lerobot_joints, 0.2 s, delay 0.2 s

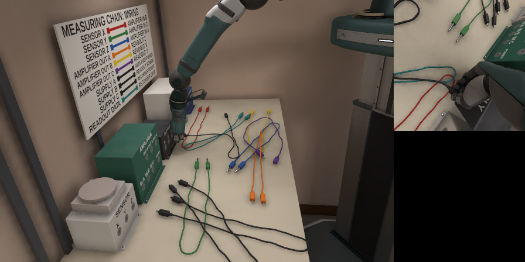R joints 34 86 55 28 -91, 557 -373 49, -21 -59 -78, 53 61 -59, 8, tips 15 35 123, 20 57 125, 7 58 125. Torso joints 848. Base. Camera 843 630 567, -30 -85 -44, -92 37 -9
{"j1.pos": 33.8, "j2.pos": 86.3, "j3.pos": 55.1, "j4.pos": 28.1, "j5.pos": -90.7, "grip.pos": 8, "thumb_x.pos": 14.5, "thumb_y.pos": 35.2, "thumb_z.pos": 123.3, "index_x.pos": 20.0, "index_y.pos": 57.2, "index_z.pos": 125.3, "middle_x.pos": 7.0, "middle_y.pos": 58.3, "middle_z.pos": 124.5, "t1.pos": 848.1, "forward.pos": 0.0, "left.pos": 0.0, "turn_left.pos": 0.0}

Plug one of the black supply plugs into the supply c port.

{"j1.pos": 33.7, "j2.pos": 86.4, "j3.pos": 55.0, "j4.pos": 27.8, "j5.pos": -90.7, "grip.pos": 0, "thumb_x.pos": 12.6, "thumb_y.pos": 57.1, "thumb_z.pos": 114.2, "index_x.pos": 20.3, "index_y.pos": 39.9, "index_z.pos": 117.6, "middle_x.pos": 5.4, "middle_y.pos": 49.0, "middle_z.pos": 119.9, "t1.pos": 848.1, "forward.pos": 0.1, "left.pos": 0.0, "turn_left.pos": 0.0}
